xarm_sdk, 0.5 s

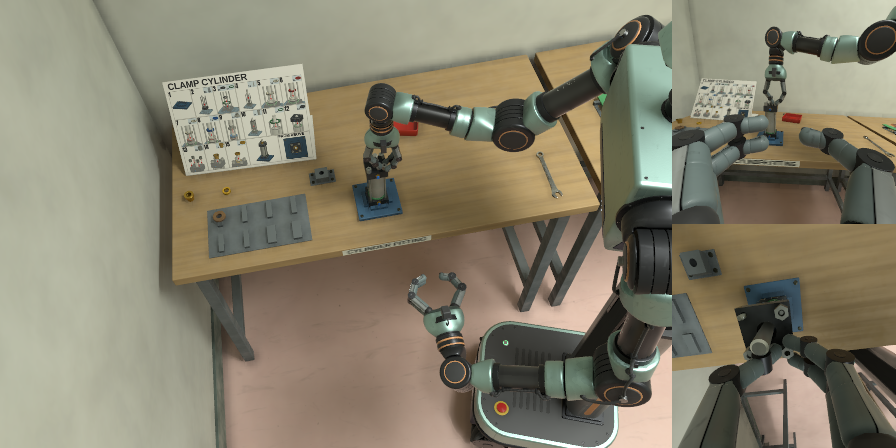R 594 -240 1042, 0 0 -100, -96 -27 0, 2, tips 0 -10 145, 12 7 146, -12 11 146. L 422 94 1080, 37 -92 11, -93 -37 0, 29, tips 0 24 129, 12 -23 131, -12 -23 131. Base. Camera 395 754 2317, 19 -52 -84, -97 -21 -9
right.set_servo_cartesian([593.8, -240.5, 1042.1, -179.9, 0.3, -74.2])
right.set_gripper_position(13)
right.move_thumb(0.0, -10.2, 145.4)
right.move_index(11.5, 6.9, 145.9)
right.move_middle(-11.5, 10.8, 146.2)
left.set_servo_cartesian([421.8, 94.1, 1080.5, 0.8, -83.9, 110.9])
left.set_gripper_position(197)
left.move_thumb(0.0, 23.5, 129.2)
left.move_index(11.5, -23.0, 130.6)
left.move_middle(-11.5, -22.7, 130.5)
base.move(0.0, 0.0, 0.0)

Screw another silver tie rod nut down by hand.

right.set_servo_cartesian([593.3, -239.7, 1042.2, -180.0, 0.3, -74.3])
right.set_gripper_position(87)
right.move_thumb(0.0, -15.5, 145.6)
right.move_index(11.5, 12.8, 146.0)
right.move_middle(-11.5, 17.0, 146.3)
left.set_servo_cartesian([421.7, 94.3, 1080.5, 0.4, -83.9, 111.3])
left.set_gripper_position(195)
left.move_thumb(0.0, 23.6, 129.2)
left.move_index(11.5, -22.4, 130.8)
left.move_middle(-11.5, -22.6, 130.1)
base.move(-0.1, 0.0, 0.0)
